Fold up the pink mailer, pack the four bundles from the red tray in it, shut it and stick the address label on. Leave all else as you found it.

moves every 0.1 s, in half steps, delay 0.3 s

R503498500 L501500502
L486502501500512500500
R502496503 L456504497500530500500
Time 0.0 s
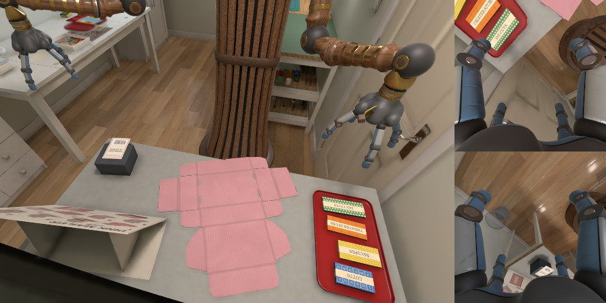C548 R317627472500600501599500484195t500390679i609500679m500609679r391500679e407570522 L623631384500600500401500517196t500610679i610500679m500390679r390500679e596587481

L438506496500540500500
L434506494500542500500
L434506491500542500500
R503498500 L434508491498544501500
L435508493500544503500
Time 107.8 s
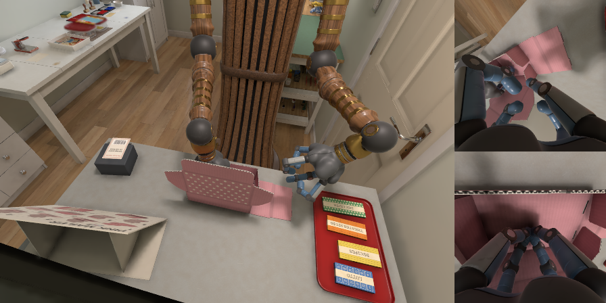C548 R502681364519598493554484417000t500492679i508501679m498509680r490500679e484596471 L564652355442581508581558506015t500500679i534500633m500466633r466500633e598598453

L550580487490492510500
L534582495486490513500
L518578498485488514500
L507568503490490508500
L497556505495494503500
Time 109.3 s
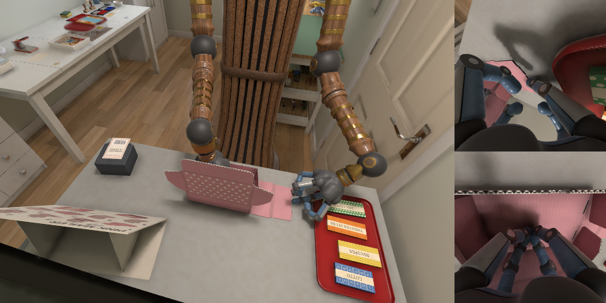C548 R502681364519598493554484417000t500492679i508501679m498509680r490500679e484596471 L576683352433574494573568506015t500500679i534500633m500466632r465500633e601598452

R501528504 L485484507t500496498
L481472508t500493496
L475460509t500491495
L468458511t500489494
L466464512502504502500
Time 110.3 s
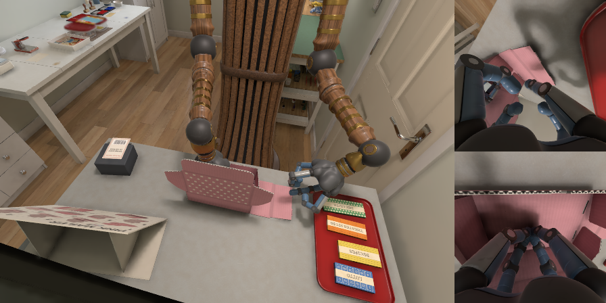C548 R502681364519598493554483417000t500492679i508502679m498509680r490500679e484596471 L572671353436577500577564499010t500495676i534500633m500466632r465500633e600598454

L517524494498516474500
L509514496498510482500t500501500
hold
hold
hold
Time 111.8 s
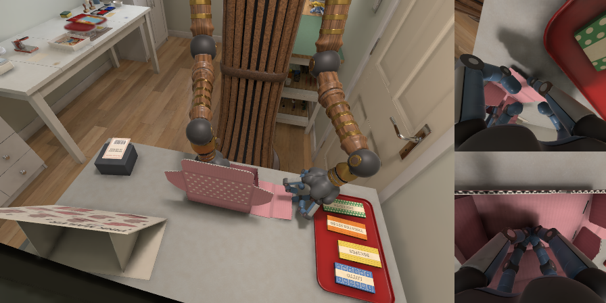C548 R502681364519598493554484417000t500492679i508501679m498509680r490500679e484596471 L575681354450586510584551483019t500504681i534500633m500466632r465500633e600597447

L452474513506502529500t500492496
L445466512504502520500
L445454512t500497498
L443450512500500500500
L436452516499500494500
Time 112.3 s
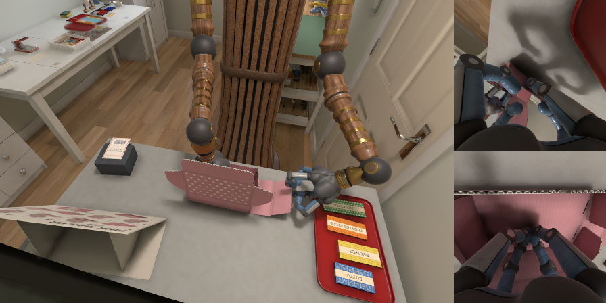C548 R502681364519598493554484417000t500492679i508502679m498509680r490500679e484596471 L566673356429569514568572486014t500500679i534500633m500466632r465500633e601596445

L429460520499500494500
L424474519499500496500t500501501
L424484519
L430496517t500502501
L442506517t500502501
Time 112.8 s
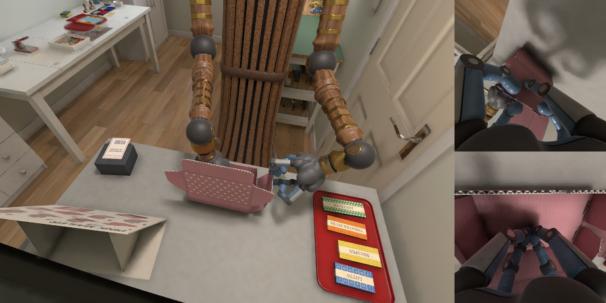C548 R502681364519598493554483417000t500492679i508502679m498509680r490500679e484596471 L548661360432572514571569486011t500497677i534500633m500466632r465500633e597598453

L465506510t500503501
L487504505
Lt500502501
L504502499
L537500492
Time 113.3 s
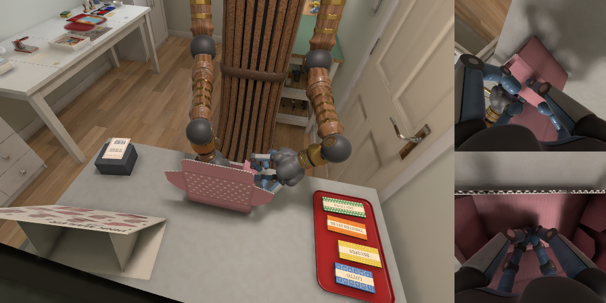C548 R502681364519598493554484417000t500492679i508502679m498509680r490500679e484596471 L537661363432572514571569486014t500499678i534500633m500466632r465500633e595599456

L574498482
L595504475t500502502
L598512472t500501501
L597512475t500499500
L593506478502498498500t500499499
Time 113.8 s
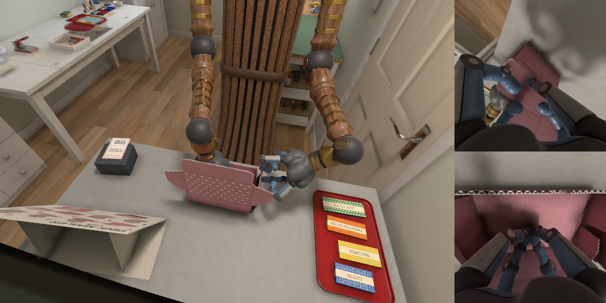C548 R502681364519598493554483417000t500492679i508502679m498509680r490500679e484596471 L550661360432572513570570486016t500501680i534500633m500466632r465500633e597598453

L581486488509490496500t500499499
L569462497517480494500
L550448505525470493500
L535444511529464494500
L525444513531464493500
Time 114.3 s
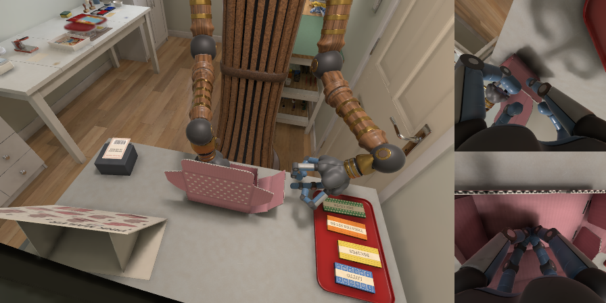C548 R502681364519598493554484417000t500492679i508502679m498509680r490500679e484596471 L574659356431572513572569496015t500500679i534500633m500466632r465500633e602597448

L521446512531462493500
L519448512531462493500
L515452513529464494500
L508470508518478496500
hold
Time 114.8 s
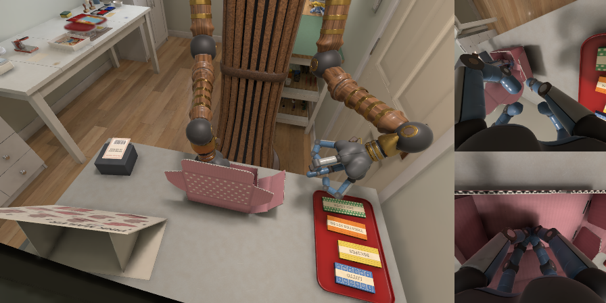C548 R502681364519598493554483417000t500492679i508502679m498509680r490500679e484596471 L582644359433573508570559540015t500500679i534500633m500466632r465500633e602598453

hold
hold
hold
hold
Lt500505502i501500504m500499505r499500504
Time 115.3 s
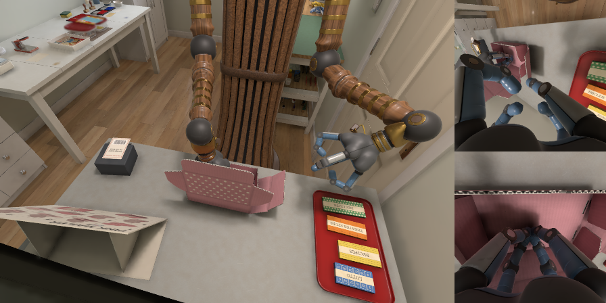C548 R502681364519598493554484417000t500492679i508502679m498509680r490500679e484596471 L583641360433574507566555551015t500500679i534500633m500466632r465500633e601598454

Lt500532511i512500525m500488526r489500525
Lt500571511i540500544m500460544r460500544
Lt500585501i560500539m500441539r441500539
Lt500575489i556500520m500444520r444500520
Lt500542488i533500504
Lt500518493
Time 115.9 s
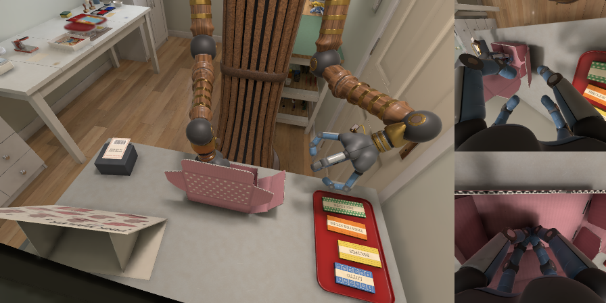C548 R502681364519598493554484417000t500492679i508502679m498509680r490500679e484596471 L583641360433574508566555551118t500567691i571500676m500429676r429500676e601598454

Lt500506498i509500499m500491499r491500499
Lt500503499m500493499
hold
L498502500t500492500i498500500m500502500r502500500
L497512503t500485500i491500500m500509500r509500500
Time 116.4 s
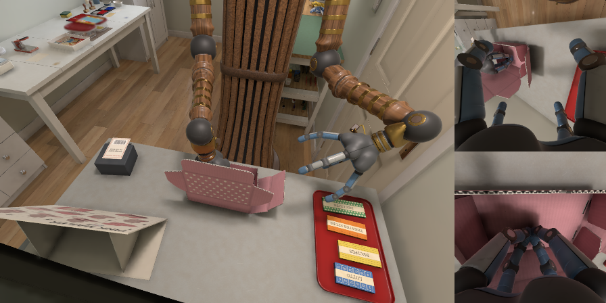C548 R502681364519598493554484417000t500492679i508502679m498509680r490500679e484596471 L583641360433574508566555551196t500611679i609500679m500392679r392500679e601598454

L493524506500500502500i489500500m500511500r511500500
L490530510501500504500t500492499i490500499m500510499r510500499
L490532510499500504500t500495500i490500499m500510499r510500499
L492532510499500504500t500496500i490500499m500511499r510500499
L492530510t500495500i489500500m500512500r511500500
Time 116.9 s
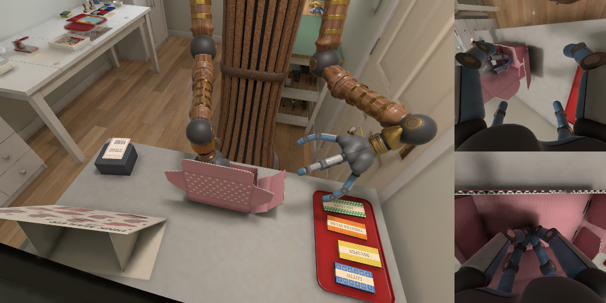C548 R502681364519598493554484417000t500492679i508502679m498509680r490500679e484596471 L582645361432573508565556551174t500596679i598500679m500402679r403500679e601598455

L492530510500500502500t500494500i488500500m500513500r512500500
L492532508499500504500t500493500i487500500m500513500r513500500
L492532508499500504500t500492500i488500500m500513500r512500500
L492530508501500504500t500492500i488500500m500513500r512500500
L492530508t500492500i488500500m500512500r512500500
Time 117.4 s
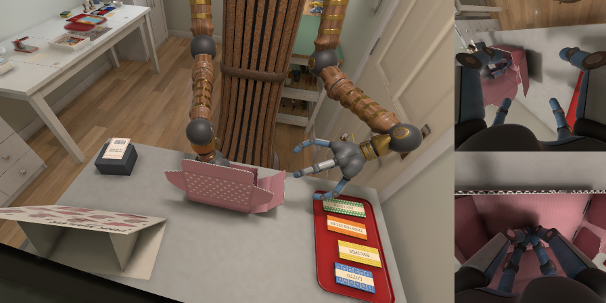C548 R502681364519598493554483417000t500492679i508502679m498509680r490500679e484596471 L580654363429570508563559551146t500587679i580500679m500421679r420500679e601599457

L493532508498500502500t500491500i488500500m500512500r512500500
L492532510499500504500t500491500i488500500m500512500r512500500
L492530510t500490500i488500500m500512500r512500500
L492530508498500502500t500488500i488500500m500512500r512500500
L488528509498500502500t500488500i488500500m500512500r512500500
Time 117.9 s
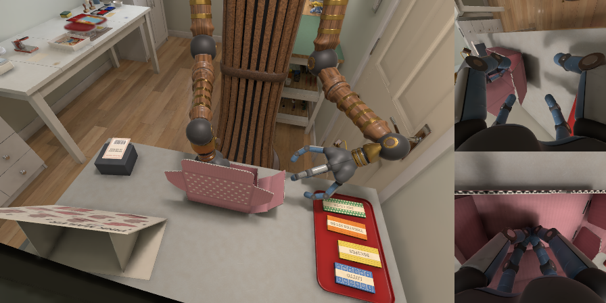C548 R502681364519598493554483417000t500492679i508502679m498509680r490500679e484596471 L578663366426567508561561551114t500573679i562500679m500439679r438500679e601599458

L476524513497498503500t500488500i488500500m500511500r512500500
L461518519493498504500t500488500i495500500m500505500r505500500
L445500520486498501500t500488500i495500500m500504500r505500500
L435484520483498498500t500488500
L429478522481496496500t500494498i488500497m500511497r512500497
